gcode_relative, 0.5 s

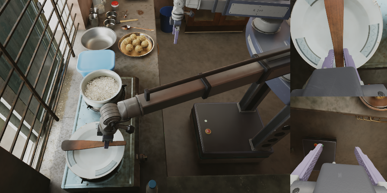R 530 -247 213, 0 0 -100, 0 -100 0, 80. L 892 444 217, 21 0 -98, 2 -100 0, 22. Camera 730 799 1051, -1 -58 -81, -100 2 -1

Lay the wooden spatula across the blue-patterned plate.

T2 G91 G1 X1.1 Y2.2 Z-0.6 A0.0 B0.0 C0.0 S0.3
